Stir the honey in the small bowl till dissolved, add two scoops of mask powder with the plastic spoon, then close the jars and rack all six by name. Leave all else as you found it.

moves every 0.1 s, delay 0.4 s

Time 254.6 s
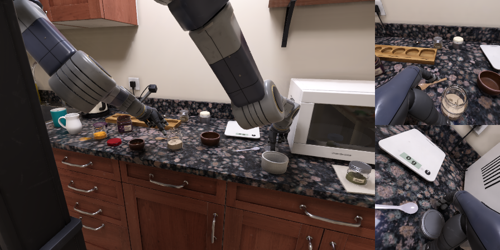C521 R591601445500600500533500594084t515497625i523597626m506596625r490540566l479539559e540531358 L477580454559581506510501400092t516508624i523403627m506399626r490459566l479461560e450518350

Le465523503
Rm501500501 Le464522506
Le464520509
Le464518512
Le463517515
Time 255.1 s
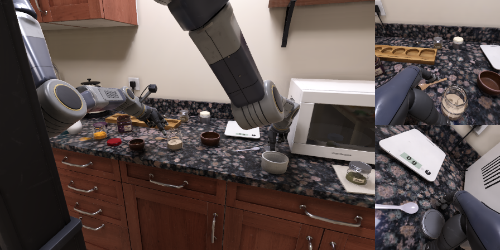C521 R591601445500600500533500594085t515497625i523597626m506597625r490540566l479539559e540531358 L477580454558581506510501400092t516508624i523403627m506399626r490459566l479461560e431532348

Le464515518
Le466512519
Le468510520
Le478506516
Rm500501500
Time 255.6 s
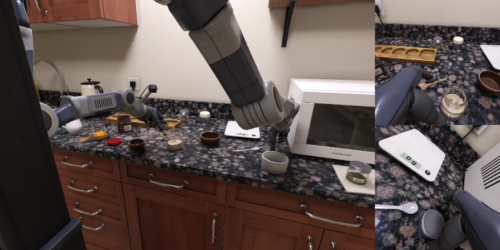C521 R591600445500600500533500594084t515497625i523597626m507597626r490540566l479539559e540531358 L477580454558581506510501400092t516508624i523403627m506399626r490459566l479461560e415540353

Rm500501499
hold
hold
Rt500502500i500497500m500497500 L488494504
Rt500511500i500489500m500488501 L476488510
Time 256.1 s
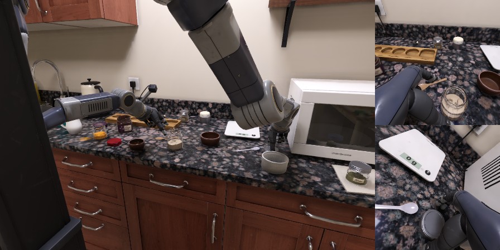C521 R591600445500600500533500594085t515497625i523597626m507597626r490540566l479539559e540531358 L477580454559581506510501400092t516508624i523403627m506399626r490459566l479461560e402544360

Rt500511500i500489500m500487501 L466483517
Rt500510500i500489500m500488500 L459480523
Rt500510500i500489500m500488500 L457479525
Rt500510500i500489500m500488500 L458480524
Rt500497500i500501500m500488500 L466483520
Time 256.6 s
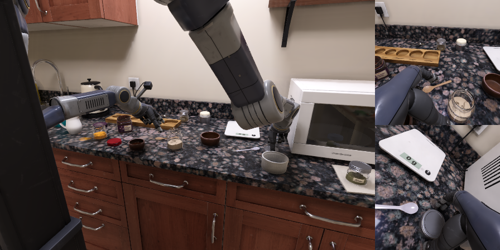C521 R591600445500600500533500594067t515506625i523587626m507588626r490540566l479539559e540531358 L468576458559581506510501400092t516508624i523403627m506399626r490459566l479461560e402543360

R499498499t501506499i500498499m500498499 L476487514
R499492498t502522497i499492498m499494497r500500497l500501498 L487492507
R497483499t502537493i499484498m499489496l501500497
R491474499500496500500t502536492i499482497m499485495r500500497l501500497
R481471500500490500500t502537491i499479496m500481495r500500497l501501498
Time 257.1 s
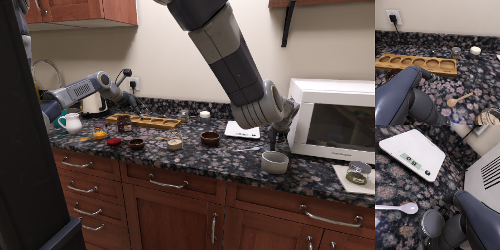C521 R591600445500600500533500594056t515507625i523580626m507577626r490540566l479539559e540531358 L449566470559581506510501400092t516508624i523403627m506399626r490459566l479461560e400545367

R468476502500482500500r500500497l500500498e500501491
R457484504500475500500i498479496r500500497l500500498
R453489505500472500500t503537491r500500497l500500498
R453490505500471501500
R452490505500471501500m499482495r500501497l500501498
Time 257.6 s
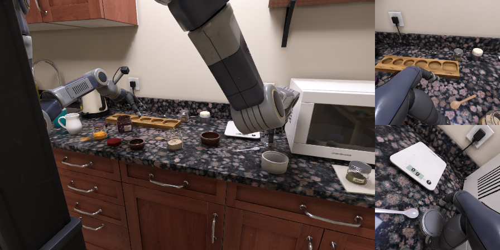C521 R583589445500600500519500598052t514512624i524579625m506578625r490540561l479540556e539532353 L448566470559581506510501400092t516508624i523403627m506399626r490459566l479461560e399545367

R450489505500471501500
R450490505500472500500
R452490505500472500500t504538491r499501499l500501499e506495511
R451489505500472501500
R452488504500472501500
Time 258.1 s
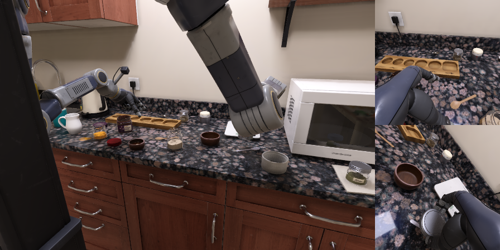C521 R557583448500600500466500594052t514512625i524579625m506578625r491541557l479540552e538533354 L448566470559581506510501400092t516508624i523403627m506399626r490459566l479461560e399545367

R452488503500472500500r500502499
R453488503500472500500
R452489504500472501500
R451490505500472501500
R451490505500472500500e498485533
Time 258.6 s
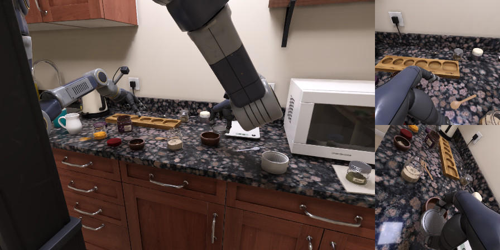C521 R531578450500600500423500564052t515512625i524579625m506578625r490542556l478542551e540530361 L448566470559581506510501400092t516508624i523403627m506399626r490459566l479461560e399545367

R452488506500472500500e496482536
R454489505500473500500
R456491503500475501500
R464493502500480501500
R474494501500485500500
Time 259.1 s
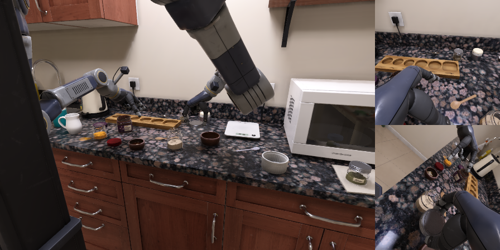C521 R505572453500600500401500515052t515512625i524579625m506578625r490543556l478542551e539523377 L448566470559581506510501400092t516508624i523403627m506399626r490459566l479461560e399545367

R487497500500492500500
R496499499
hold
hold
hold
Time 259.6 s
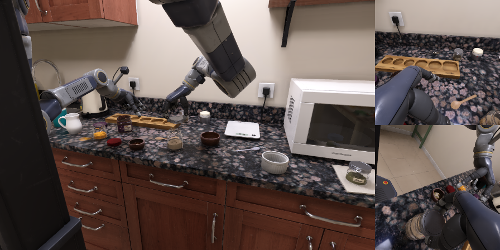C521 R489569455500600500402500482052t515512625i524579625m506578625r490543556l478542551e533518389 L448566470559581506510501400092t516508624i523403627m506399626r490459566l479461560e400545367

hold
hold
R501500498
hold
hold
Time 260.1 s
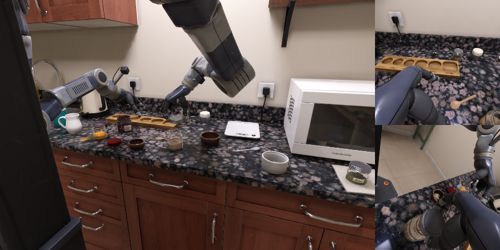C521 R488569455500600500402500482052t515512625i524579625m506578625r490543556l478542551e532518390 L448566470559581506510501400092t516508624i523403627m506399626r490459566l479461560e400545367

hold
R498505499
R497511499
R496515499500500499500
R497516499
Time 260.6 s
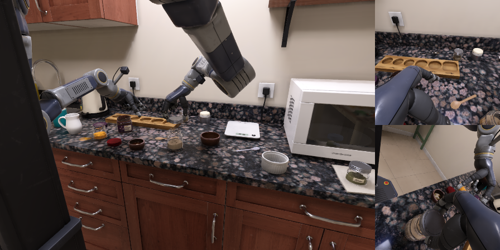C521 R489569454500600500402500482052t515512625i524579625m506578625r490543556l478542551e532518390 L448566470559581506510501400092t516508624i523403627m506399626r490459566l479461560e400545367

R496514500
R496511501500500499500
hold
R499501499500500500500
R500499499
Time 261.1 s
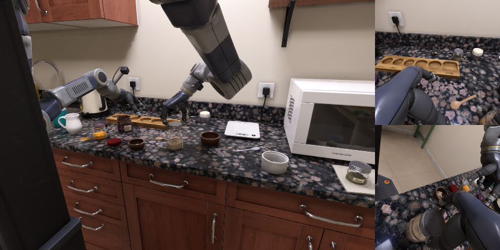C521 R487577455500600499402500482052t515512625i524579625m506578625r490543556l478542551e530520390 L448566470559581506510501400092t516508624i523403627m506399626r490459566l479461560e400545367

hold
hold
hold
R501500499
R502502500
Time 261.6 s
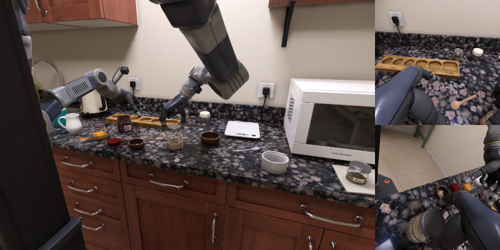C521 R487578455501600499402501482052t515512625i524579625m506578625r490543556l478542551e529520391 L448566470559581506510501400092t516508624i523403627m506399626r490459566l479461560e400545367

R502504500
R500505499
R499506498
R500508498
R500510498
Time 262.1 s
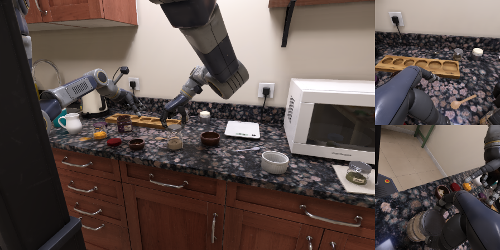C521 R487579456501600499402501482052t515512625i524579625m506578625r490543556l478542551e529519391 L448566470559581506510501400092t516508624i523403627m506399626r490459566l479461560e400545367

R500512498i497480497m501484496
R500512499
Ri498481497m500483496
hold
hold
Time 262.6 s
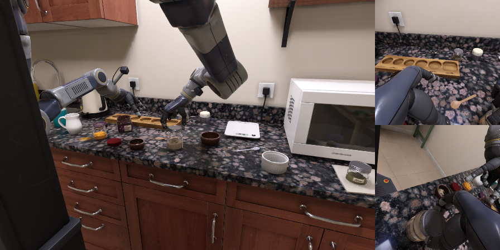C521 R487581456500600500402500482051t515511625i524578625m506577624r490543556l478542551e528520391 L448566470559581506510501400092t516508624i523403627m506399626r490459566l479461560e399545367

R501502497
R502493497e506498499
R501485497e508496499
R499477497
R499477497
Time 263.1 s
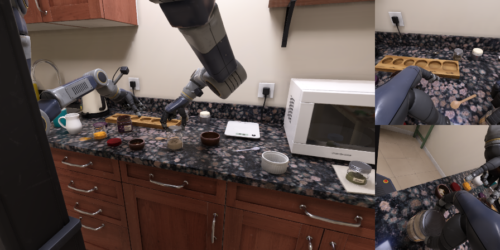C521 R487581456499600499402499482052t516511625i524579625m507577624r490543556l478542551e528520391 L448566470559581506510501400092t516508624i523403627m506399626r490459566l479461560e399545368

R499481498
R499489499
hold
hold
hold
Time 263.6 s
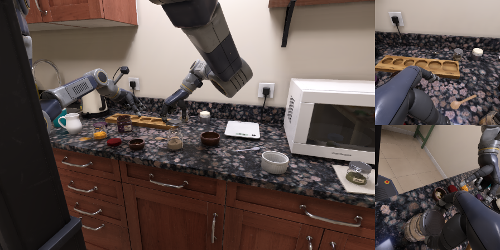C521 R487571455501600499402501482052t516511625i524579625m507577625r490543556l478542551e531518391 L448566470559581506510501400092t516508624i523403627m506399626r490459566l479461560e400545367

R500508499501500500500
R499516499502500500500
R498519498503500500500
R498517498503500501500
R499510499
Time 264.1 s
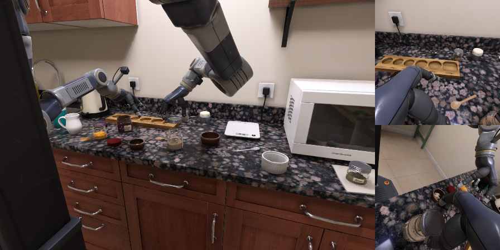C521 R487572456501600500402501482052t516511625i524579625m507577625r490543556l478542551e531518391 L448566470559581506510501400092t516508624i523403627m506399626r490459566l479461560e400545367

R499503499501500500500
hold
hold
R501499498
R502500497
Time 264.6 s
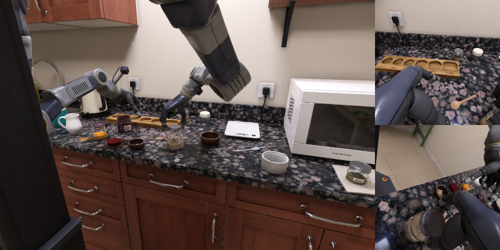C521 R487579456500600503402501482052t516511625i524579625m507577625r490543556l478542551e530521389 L448566470559581506510501400092t516508624i523403627m506399626r490459566l479461560e399545367

R502503498
R501506499t502538490m499482494
R499506499
R499506499
R499509498
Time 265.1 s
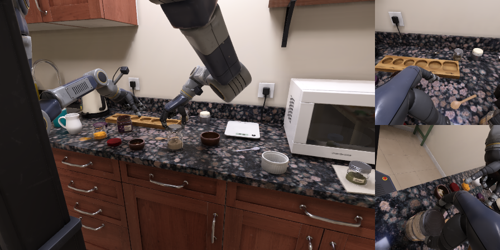C521 R487579455500600503402501482052t516511625i524579625m507577625r490543556l478542551e530521388 L448566470559581506510501400092t516508624i523403627m506399626r490459566l479461560e399545367

R499511498
hold
Rm500485497
hold
hold
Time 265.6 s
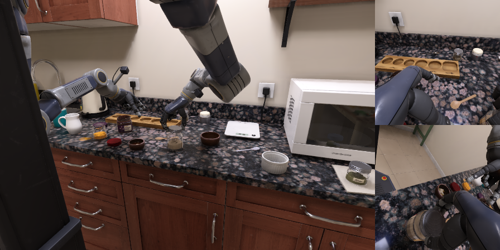C521 R487581455499600504402500482052t515510624i524577625m506575623r490543556l478542551e529521389 L448566470559581506510501400092t516508624i523403627m506399626r490459566l479461560e399545367

R500502499
R500493499
R500486499e507495501
R501479498t503538491m500482495
R501478497
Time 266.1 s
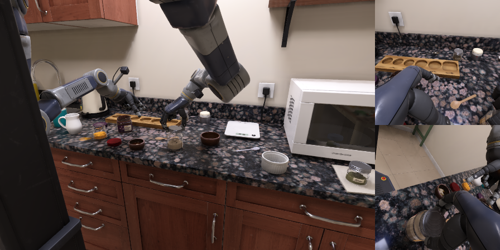C521 R487581455499600504402500482052t515510624i524578625m506576624r490543556l478542551e529521389 L448566470559581506510501400092t516508624i523403627m506399626r490459566l479461560e399545368

R499481497
R499488498
hold
hold
hold
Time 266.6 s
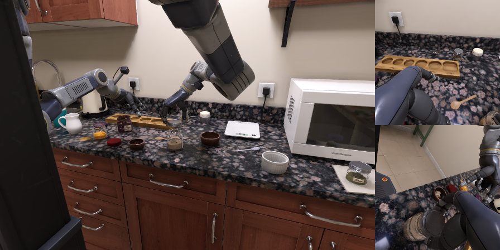C521 R487572455500600504402501482052t515511624i524578625m506577625r490543556l478542551e532520388 L448566470559581506510501400092t516508624i523403627m506399626r490459566l479461560e400545367

R499508500
R498516500501500499500
R497518499
R497515499
R498509498
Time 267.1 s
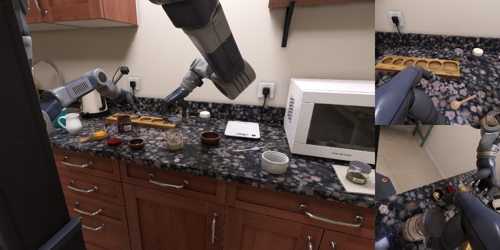C521 R487572455500600503402501482052t515511624i524578625m506577625r490543556l478542551e532519389 L448566470559581506510501400092t516508624i523403627m506399626r490459566l479461560e399545367

hold
hold
hold
R501500499
R502501500
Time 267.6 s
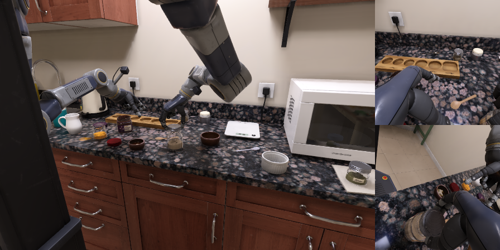C521 R486579455501600504402502482052t515511624i524578625m506577625r490543556l478542551e530521388 L448566470559581506510501400092t516508624i523403627m506399626r490459566l479461560e399545367

R502503500
R501505500
R500506499
R499506499
R500508499
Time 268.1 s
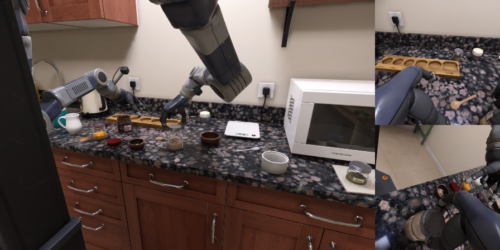C521 R487579455501600504402502482052t515511624i524578625m506577625r490543556l478542551e530521388 L448566470559581506510501400092t516508624i523403627m506399626r490459566l479461560e399545367

R500510499
R500510498t504538491m499482494
Rt503539491m500484496
R501509499500500498500
R501509499
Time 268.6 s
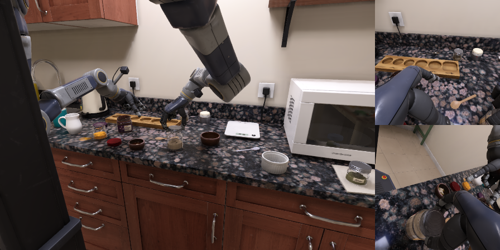C521 R487581456500600504402501482052t515510624i524578625m506576624r490543556l478542551e529521389 L448566470559581506510501400092t516508624i523403627m506399626r490459566l479461560e399545367

R501508498
R501500499
R501492499
R500484499
R499478498
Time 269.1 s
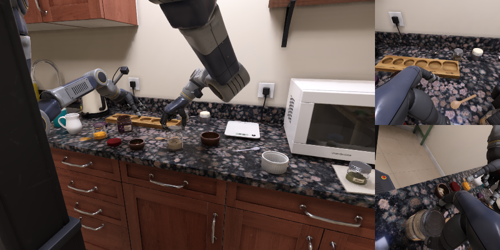C521 R487581456500600505402501482052t516510624i524578625m506576624r490543556l478542551e529521389 L448566470559581506510501400092t516508624i523403627m506399626r490459566l479461560e399545368

R499478497e507493501
R499482497t502538491m499482495
R500490498
hold
R500499500
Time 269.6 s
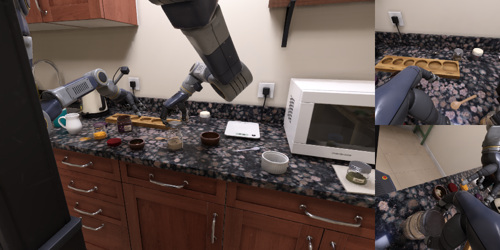C521 R487573456501600504402502482052t516511624i524578625m506577625r490543556l478542551e532520388 L448566470559581506510501400092t516508624i523403627m506399626r490459566l479461560e400545367

hold
R499501498
R499508497501500500500
R499514497
R499517498501500500500
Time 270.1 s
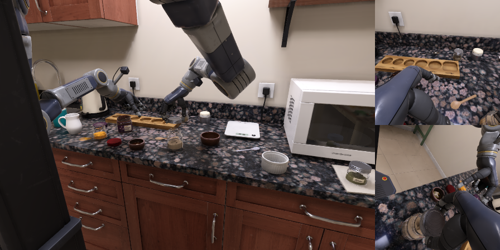C521 R487571456501600504402502482052t515511624i524578625m506576625r490543556l478542551e532519389 L448566470559581506510501400092t516508624i523403627m506399626r490459566l479461560e399545367

R498516499502500499500
R499510500
hold
hold
hold
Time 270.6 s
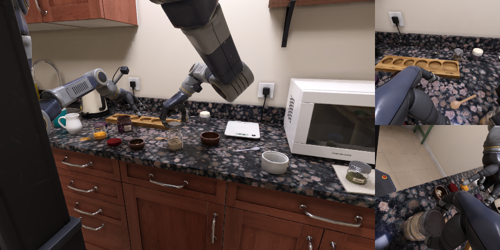C521 R487578455502600506402503482052t515511624i524578625m506576625r490543556l478542551e531521387 L448566470559581506510501400092t516508624i523403627m506399626r490459566l479461560e400545367

R499501498
R499502498
R499504499
R499505499
R499506499
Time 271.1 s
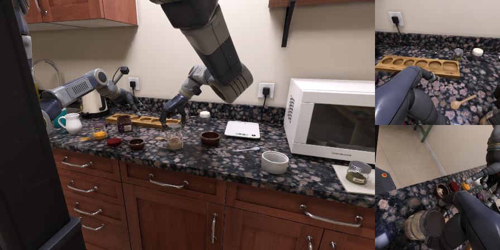C521 R487579455502600507402503482052t515511624i524578625m506576625r490543556l478542551e531522387 L448566470559581506510501400092t516508624i523403627m506399626r490459566l479461560e400545367

R500506499
R500507499
R499507499
R499506498
hold
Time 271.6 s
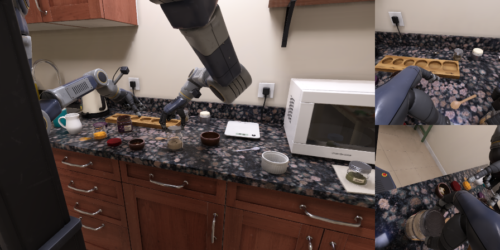C521 R486582455502600507402503482052t515511624i524578625m506576625r490543556l478542551e530522387 L448566470559581506510501400092t516508624i523403627m506399626r490459566l479461560e400545367

R500505499
hold
R500505499499501501500
R500505499499508501500
R500504499500518500500
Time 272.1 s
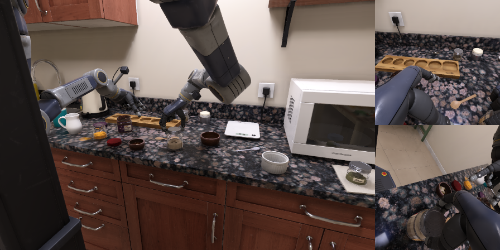C521 R486583455502600507402504482051t515510624i524578625m505576625r490543556l478542551e529522387 L448566470559581506510501400092t516508624i523403627m506399626r490459566l479461560e399545367

R500504499500528500500e506516474
R500505499500536500500
R500505499499542500500
R500505499499545500500
R500505499500547500500
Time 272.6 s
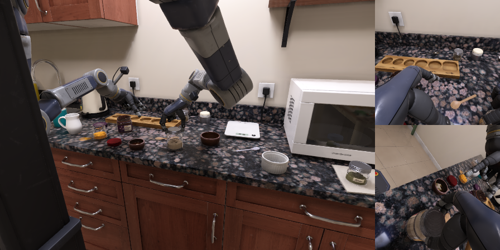C521 R486583456504600506400503507051t514510624i524578625m506576625r490543556l478542551e531526381 L448566470559581506510501400092t516508624i523403627m506399626r490459566l479461560e399545368

R500505499500547500500
R500504498500547500500
R500504498500547500500t506538491m500482494
R500505499500547500500
R500505499500547500500
